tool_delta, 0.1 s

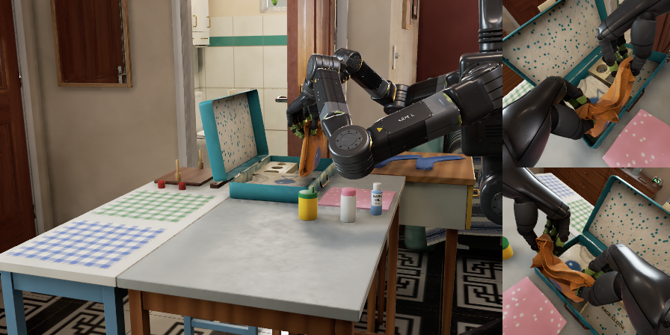R 198 246 1707, 3 96 -28, -100 2 -3, 4, tips 15 32 126, 21 52 126, 4 50 127, -12 48 122, -28 49 110. L 165 255 1613, 22 96 19, 71 -2 -70, 5, tips 16 -37 124, 21 -57 125, 4 -57 125, -13 -53 122, -28 -54 109. Base. Camera 460, 0 22 98, 100 2 0

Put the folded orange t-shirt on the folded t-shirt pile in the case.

R493504507502501500496t501517495i499491497m500493497r500500500l500500500 L497496508499501499495t500491497i499506498m500503499r500500500l500500500 B500500500
